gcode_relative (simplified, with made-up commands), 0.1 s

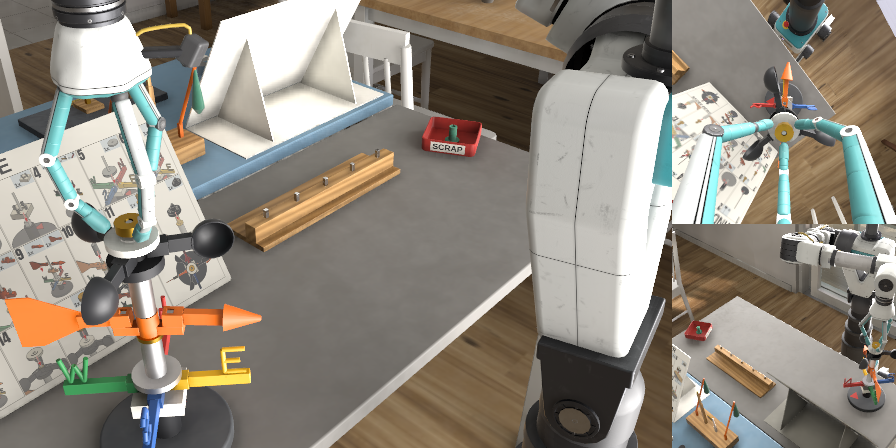R 434 216 1058, 0 0 -100, -17 99 0, 37, tips 0 -26 200, 21 13 199, -21 12 200. Base. Camera -71 625 1462, 45 -70 -55, -84 -54 0

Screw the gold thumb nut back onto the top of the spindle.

G91 G1 X-0.2 Y0.3 Z-0.3 A0.1 B0.1 C12.5 S37.5
